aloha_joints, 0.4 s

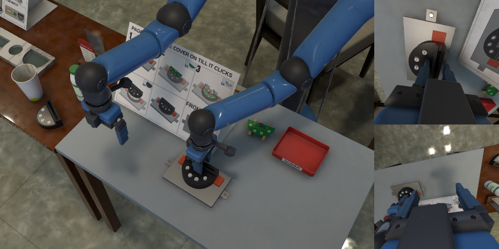R joints 2 59 48 0 -107 -2, 723 -233 1041, 0 0 -100, 0 -100 0, 94. L joints -25 34 62 0 -96 -65, 582 -17 855, 0 0 -100, -100 1 0, 36. Torso joints 698. Camera 1107 329 1995, -45 -34 -83, -57 82 -3
[-0.435, 0.596, 1.076, 0.000, -1.675, -1.143, 0.38, 0.027, 1.025, 0.845, 0.000, -1.871, -0.027, 1.00, 0.698]

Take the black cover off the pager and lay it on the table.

[-0.435, 0.597, 1.072, 0.000, -1.672, -1.143, 0.00, 0.027, 1.024, 0.847, 0.000, -1.872, -0.027, 1.00, 0.698]
